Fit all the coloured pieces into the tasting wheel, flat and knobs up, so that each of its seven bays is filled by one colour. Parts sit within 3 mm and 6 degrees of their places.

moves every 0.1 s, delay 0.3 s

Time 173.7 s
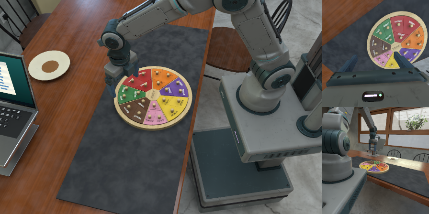C556 R466690405500600500562500578110e540586391

hold
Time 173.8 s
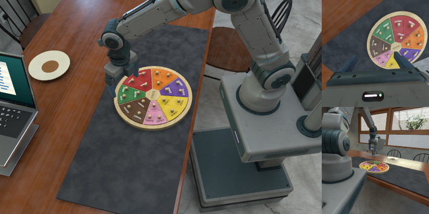C556 R466690405500600500562500578110e540586391

done
